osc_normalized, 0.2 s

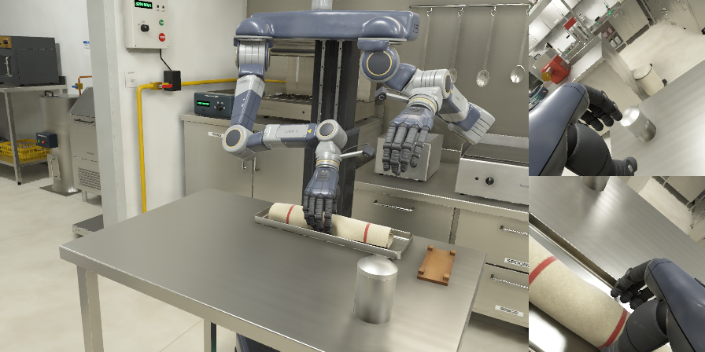R 346 210 29, 0 12 -99, 99 16 2, 71, tips 10 -8 124, 21 78 126, 4 78 125, -12 75 122, -28 77 109. L 438 379 225, 34 0 -94, -94 0 -34, 49, tips 15 -14 124, 21 -79 125, 4 -79 126, -12 -80 122, -28 -81 109. Base. Camera 1314 612 448, -82 -51 -28, -53 85 3

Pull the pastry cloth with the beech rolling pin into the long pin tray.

[-0.001, 0.005, 0.045, 0.000, 0.000, 0.000, -0.50, 0.000, 0.000, 0.000, -0.005, -0.008, -0.001, 0.000, 0.000, 0.000, 0.000, 0.000, 0.000, 0.000, 0.000, 0.000, 0.000, 0.000, 0.000, 0.000, 0.000, 0.000, -0.02, 0.000, 0.000, 0.000, 0.000, 0.000, 0.000, 0.000, 0.000, 0.000, 0.000, 0.000, 0.000, 0.000, 0.000, 0.000, 0.000, 0.000, 0.000]
